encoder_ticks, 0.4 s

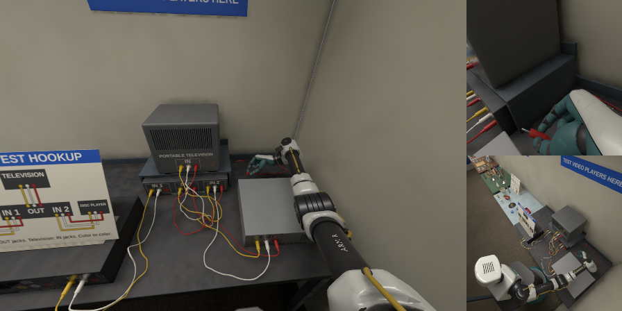R joints 55 31 44 75 -83 -16, 621 -344 100, -11 71 -69, 98 19 5, 0, tips 15 37 124, 16 59 125, 7 44 64, -10 42 57, -21 41 52. Torso joints 312. Base. Head -21 32. Camera 106 -38 629, 75 -31 -58, -36 -93 2
2676,2401,2554,2899,1101,1862,0,15,37,124,16,59,125,7,44,64,-10,42,57,-21,41,52,312,0,0,2048,1804,2416

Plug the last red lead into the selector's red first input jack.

2680,2408,2546,2922,1095,1864,0,16,44,122,17,52,123,6,44,64,-10,43,57,-21,41,52,312,0,0,2048,1804,2416
